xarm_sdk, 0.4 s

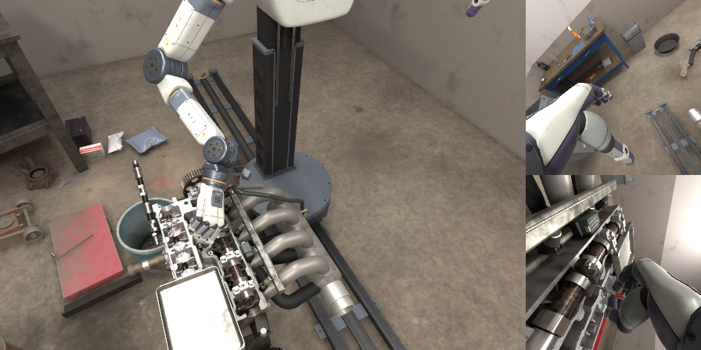R 434 -520 751, -2 -68 -73, 100 -3 0, 1, tips 17 34 106, 18 57 108, 7 44 71, -10 40 63, -21 40 57. L 625 -13 1258, 0 0 -100, -100 0 0, 96, tips 15 12 123, 21 -106 124, 4 -106 125, -13 -107 122, -28 -104 102. Base. Camera 920 -563 1474, -61 29 -74, 44 90 -1
right.set_servo_cartesian([434.4, -519.8, 751.3, -180.0, 42.8, 88.3])
right.set_gripper_position(8)
right.move_thumb(17.4, 34.4, 106.2)
right.move_index(18.5, 56.9, 107.8)
right.move_middle(6.7, 43.6, 70.6)
right.move_ring(-9.7, 40.5, 62.9)
right.move_little(-21.0, 39.6, 56.9)
left.set_servo_cartesian([624.8, -12.7, 1258.5, 180.0, 0.0, -90.0])
left.set_gripper_position(850)
left.move_thumb(15.0, 12.0, 123.1)
left.move_index(21.1, -105.6, 124.2)
left.move_middle(4.0, -106.2, 125.3)
left.move_ring(-12.6, -106.9, 121.5)
left.move_little(-28.2, -104.4, 102.2)
base.move(0.0, 0.0, 0.0)

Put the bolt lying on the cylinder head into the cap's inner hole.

right.set_servo_cartesian([434.6, -504.3, 752.6, -180.1, 43.1, 88.2])
right.set_gripper_position(0)
right.move_thumb(17.5, 35.2, 105.5)
right.move_index(18.5, 55.6, 107.7)
right.move_middle(6.6, 43.5, 70.8)
right.move_ring(-9.8, 40.5, 63.4)
right.move_little(-21.5, 39.8, 57.4)
left.set_servo_cartesian([624.9, -12.9, 1258.3, 180.0, 0.0, -90.0])
base.move(0.0, 0.1, 0.0)
